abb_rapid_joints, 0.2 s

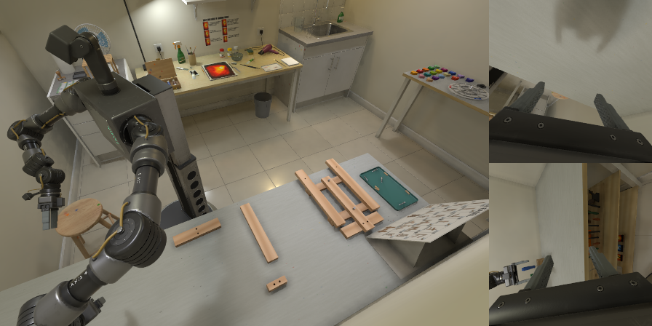R joints 65 30 -95 118 -17 -45 -25, 507 9 147, 53 63 -57, -8 -63 -77, 68. L joints 98 60 -115 77 -64 36 19, 522 453 173, -1 -49 -87, 100 -3 1, 95. Torso joints 789. Base. Camera 271 912 975, -50 -48 -73, -68 73 -2
T_ROB_R: MoveAbsJ [65.4,30.2,-95.5,117.9,-17.3,-44.5,-25.3], vmax, fine, tool0;
T_ROB_R: g_MoveTo 68.4;
T_ROB_L: MoveAbsJ [98.2,60.1,-114.9,76.7,-63.9,36.0,18.7], vmax, fine, tool0;
T_ROB_L: g_MoveTo 94.8;
Set_torso [789.2];
Set_base [0.0,0.0,0.0];

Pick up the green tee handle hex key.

T_ROB_R: MoveAbsJ [65.3,30.2,-95.5,117.8,-17.2,-44.4,-25.4], vmax, fine, tool0;
T_ROB_L: MoveAbsJ [100.0,58.7,-116.2,68.9,-73.2,36.1,31.8], vmax, fine, tool0;
